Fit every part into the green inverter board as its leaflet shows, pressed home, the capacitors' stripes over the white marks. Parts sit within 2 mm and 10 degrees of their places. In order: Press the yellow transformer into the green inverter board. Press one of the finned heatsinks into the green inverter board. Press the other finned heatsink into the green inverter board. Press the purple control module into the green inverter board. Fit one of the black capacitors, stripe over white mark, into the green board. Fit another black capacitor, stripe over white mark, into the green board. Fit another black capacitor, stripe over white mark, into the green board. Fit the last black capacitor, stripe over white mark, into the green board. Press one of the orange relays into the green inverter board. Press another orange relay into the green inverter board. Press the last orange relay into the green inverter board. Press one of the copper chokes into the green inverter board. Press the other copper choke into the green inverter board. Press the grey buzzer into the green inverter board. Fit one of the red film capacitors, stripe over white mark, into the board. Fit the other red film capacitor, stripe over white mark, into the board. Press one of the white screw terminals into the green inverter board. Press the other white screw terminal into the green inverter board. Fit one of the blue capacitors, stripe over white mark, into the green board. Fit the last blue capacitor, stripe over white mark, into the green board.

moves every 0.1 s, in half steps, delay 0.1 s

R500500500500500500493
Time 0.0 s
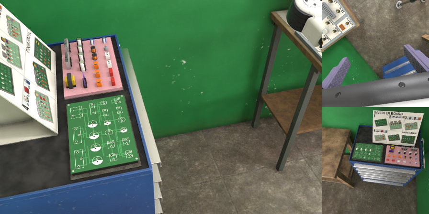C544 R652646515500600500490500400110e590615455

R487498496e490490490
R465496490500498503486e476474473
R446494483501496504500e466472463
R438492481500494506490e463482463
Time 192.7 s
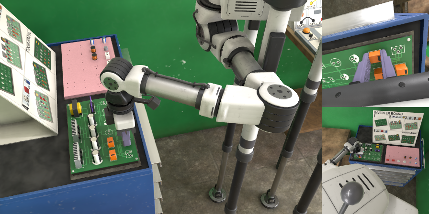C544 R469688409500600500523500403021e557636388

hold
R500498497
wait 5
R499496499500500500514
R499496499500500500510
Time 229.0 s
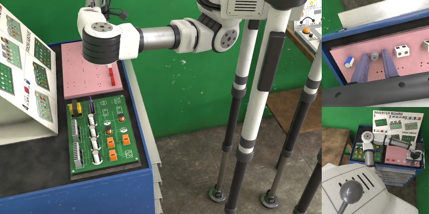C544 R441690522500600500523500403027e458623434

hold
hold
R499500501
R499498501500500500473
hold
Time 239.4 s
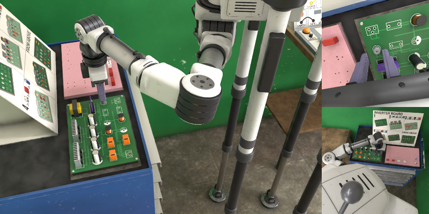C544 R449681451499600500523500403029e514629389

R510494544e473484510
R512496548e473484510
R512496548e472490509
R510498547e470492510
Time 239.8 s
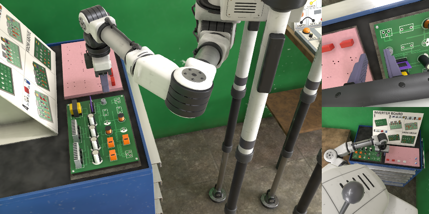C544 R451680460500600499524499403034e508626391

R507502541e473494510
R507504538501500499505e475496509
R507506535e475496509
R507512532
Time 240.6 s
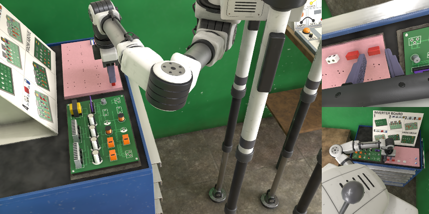C544 R454684473500600500524500403039e499626395

R499520499
R500516497
R500514497
R499510499
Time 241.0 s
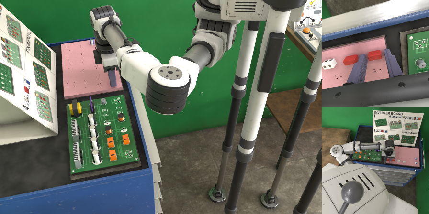C544 R454688473500600500524500403036e499629394

R499506501
hold
R500500500
hold
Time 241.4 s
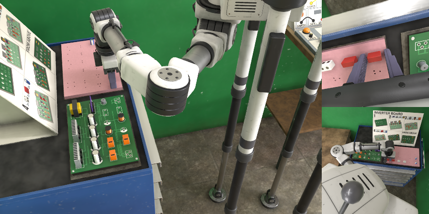C544 R453689473500600500524500403036e498629394

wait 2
R499500501499500499464
hold
R500500500500500500500
hold
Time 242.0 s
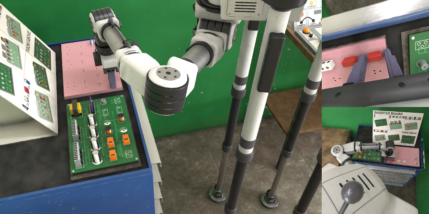C544 R453689473500600500524500403036e498629395

R500500500
hold
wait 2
R501494501
R503486503
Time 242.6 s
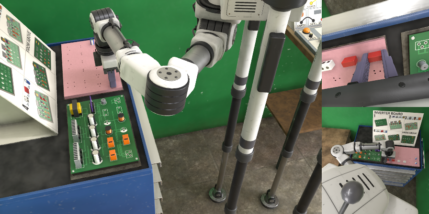C544 R453689473500600500524500403025e498629395

R503480503
R503476500
R500470494e508480500
R497466489
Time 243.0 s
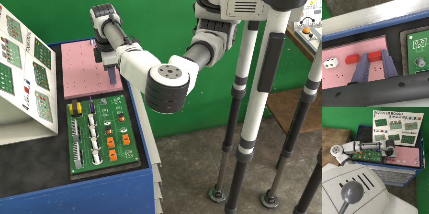C544 R454685473500600500524500403025e499626395

R497470477
R500478466
R500488458
R498494453
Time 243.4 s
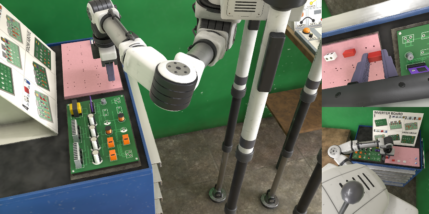C544 R453679468500600500524500403025e505625392

R495498448
R493498445
R494500443e542506488
R495502445e541504490
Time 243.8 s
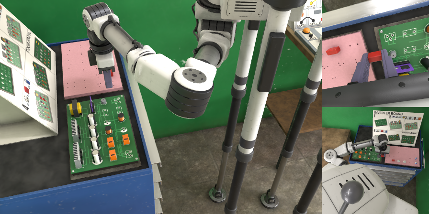C544 R452679457500600500523500403025e513627389

R498502448e538506490
R498502453e531508491
R498502456e528506494
R497504460
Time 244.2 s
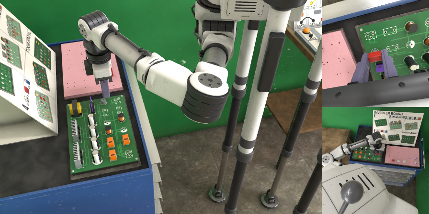C544 R452679447500600500524500403025e520629387

R497506466
R498510470
R498516479
R497518486
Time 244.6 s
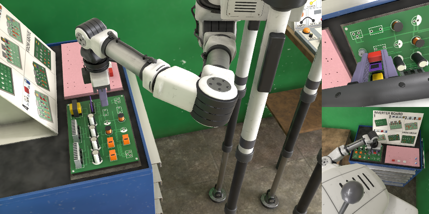C544 R451681440500600500524500403025e524631387

R497518494
R499516499
R500514500
R500510500
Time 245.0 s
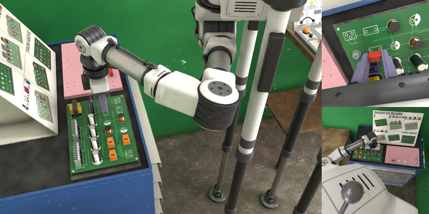C544 R451684439500600500524500403025e524633386

R500506500
hold
hold
hold
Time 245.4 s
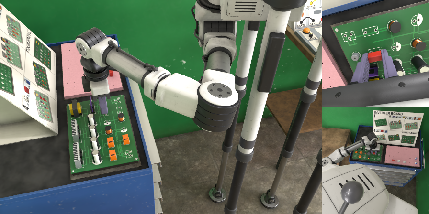C544 R451685439500600500524500403025e524633386

hold
R501500499
R501502496
R500504497
R500504500
hold
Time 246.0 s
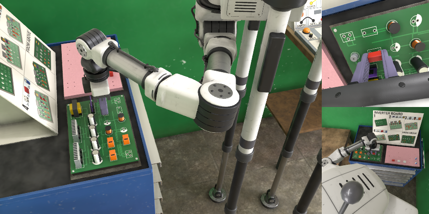C544 R451686438500600500524500403025e525634386

hold
R500500500
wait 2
R500502500
R500506500
R500510500
R500512500
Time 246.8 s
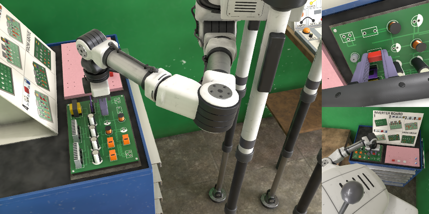C544 R451687438500600500524500403025e525634386

R500512500
hold
hold
R500508500
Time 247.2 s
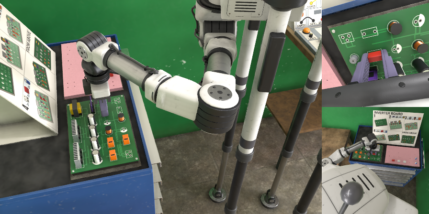C544 R451688438500600500523500403025e525635386

R500508500
R500508500
R500508500
R500508500
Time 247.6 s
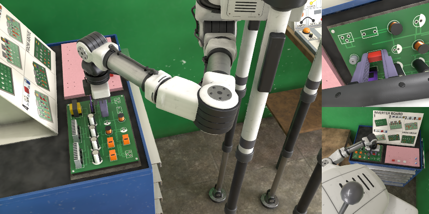C544 R451688438500600500523500403025e525635386

hold
hold
R500502500
hold
R500500500
R501498501
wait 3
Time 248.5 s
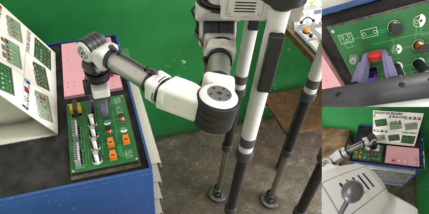C544 R451688438500600500523500403025e525635386

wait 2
R501498501500500500514
R501498501500500500510
hold
R500498500
hold
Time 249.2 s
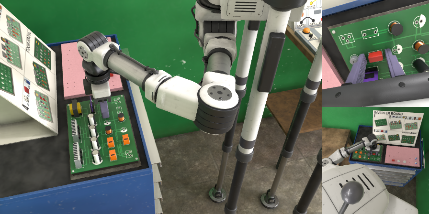C544 R451688438500600500523500403035e525635386

hold
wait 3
R500492500
R499484499
R499476499
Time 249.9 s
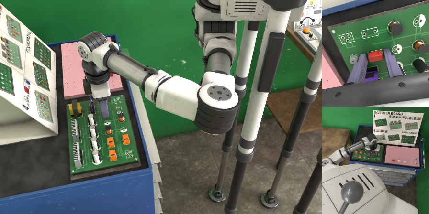C544 R451687438500600500523500403035e524634386

R499472501
R501472510
R502476521
R502484533
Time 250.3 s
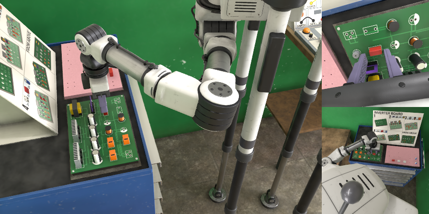C544 R451681439500600500523500403035e523632387

R497492540
R497500548e463486509
R497504557e459486510
R500502562e455488512
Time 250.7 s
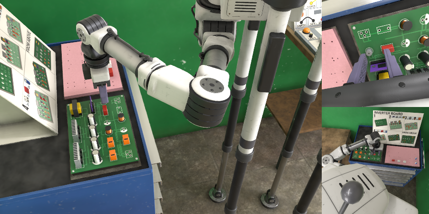C544 R451680448500600499523499403035e516629388

R500500565e452492514
R500496565e449488517
R502498566e446488520
R500496562e448486521
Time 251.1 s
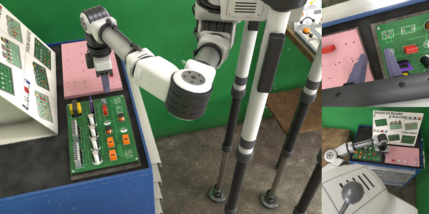C544 R451680462500600499523499403035e506627392

R500498559
R499500555
R499502550
R500504545
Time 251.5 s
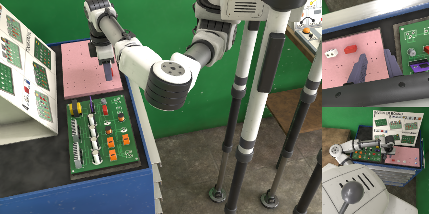C544 R451680474500600499523500403035e495625397

R500504542
R499508541
R499512538
R499518527e476498516
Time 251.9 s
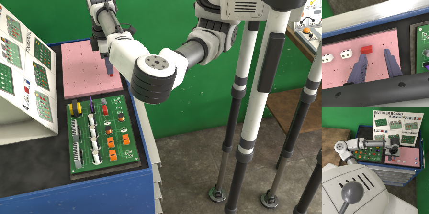C544 R451681483500600499523499403035e488625401

R499522516
R499522507
R500522503
R500520500
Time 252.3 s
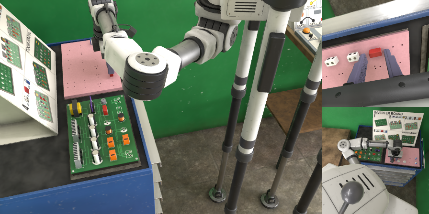C544 R451685486500600500523500403035e485626402

R500518500
R500514500
R499510499
hold
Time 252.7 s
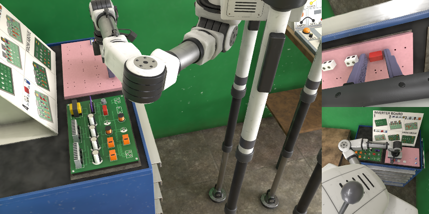C544 R451689486500600500523500403035e485627402

hold
hold
hold
hold
R500500500500500500465
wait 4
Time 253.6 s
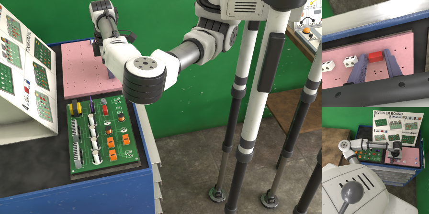C544 R451689486500600500523500403028e485627402

hold
hold
hold
R500494500
R501486499
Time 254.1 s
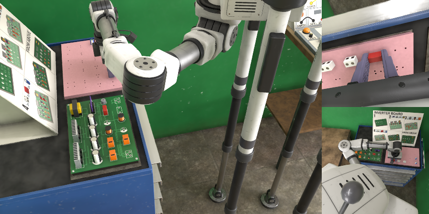C544 R451689486500600500523500403025e485627402

R501476499
R501470499
R501468493
R503470483
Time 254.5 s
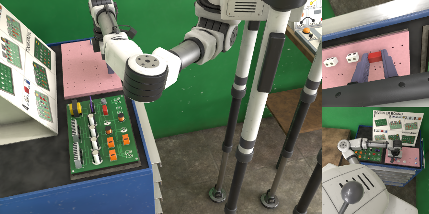C544 R451683485500600500523500403025e486625402

R506476472e531488483
R508484463e539492477
R511492455
R515496448
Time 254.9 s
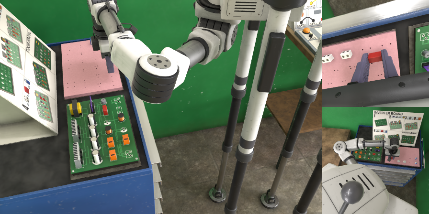C544 R452679478500600500523500403025e494624397

R515498442
R517500438
R518502436
R517502438e569510476
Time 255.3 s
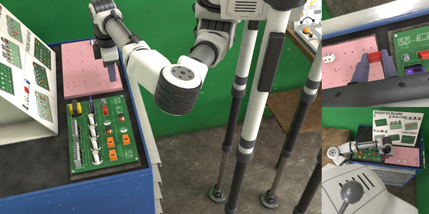C544 R456679465500600500523500403025e508627391

R517500443e564506481
R515500448e556508486
R514500452e551510488
R512500456e545508491
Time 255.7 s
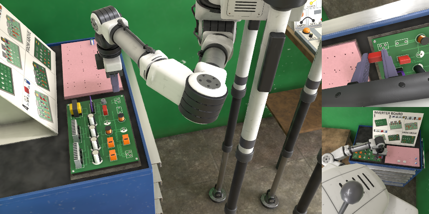C544 R459679454500600500523500403025e520629387

R510502459
R507504462
R507508465
R507510467
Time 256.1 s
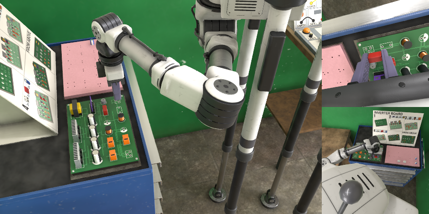C544 R461680446500600500523500403025e528632386

R507512473
R506514480
R504516487
R501516493
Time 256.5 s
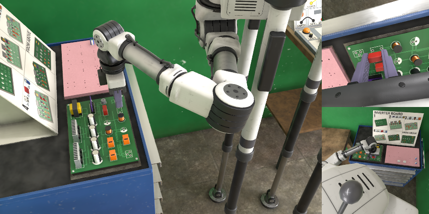C544 R462683441500600500523500403025e532634386

R500514497
R500512500
hold
hold
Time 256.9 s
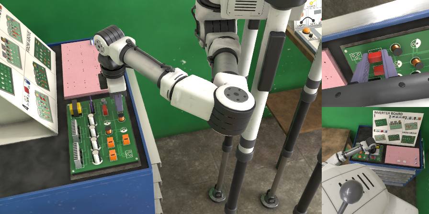C544 R462686441500600500523500403025e533636385

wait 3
R500502500
hold
R500502500
R500502500
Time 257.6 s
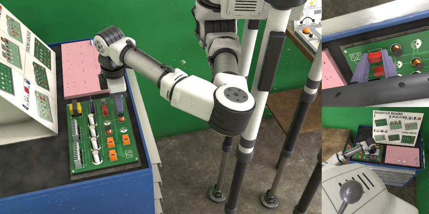C544 R462686441500600500523500403025e533636385

hold
R500502500
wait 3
R500502500
R500506500
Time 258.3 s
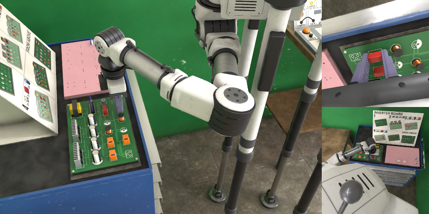C544 R462686441500600500523500403025e533636385

R500508500
R500510500
R500510500
hold
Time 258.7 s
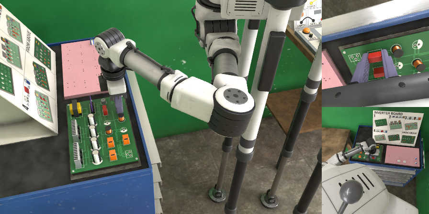C544 R462687441500600500523500403025e533637385

hold
R501508501
hold
R501508501
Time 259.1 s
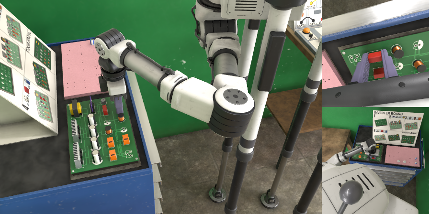C544 R462688441499600499523500403025e533637385

R500508500
R500508500
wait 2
R500498500
R501498501
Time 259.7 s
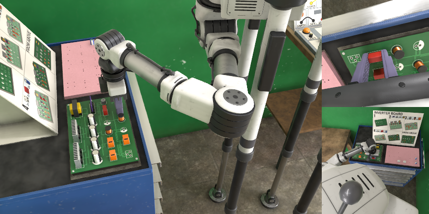C544 R462688441500600500523500403025e533637385

R503496500
R503494500
hold
R503494500
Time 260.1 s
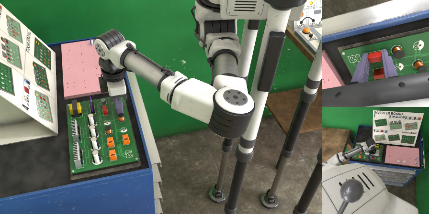C544 R462688441499600500523500403025e533637385

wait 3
R503498500
R503504500
R503510500
R503514500
hold
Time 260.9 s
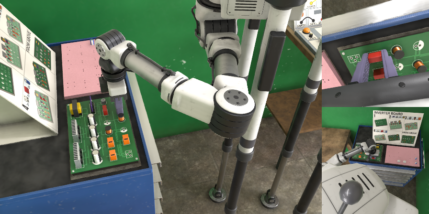C544 R462688441499600500523500403025e533638385

hold
hold
hold
R501510501
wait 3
R500502500
R503502500
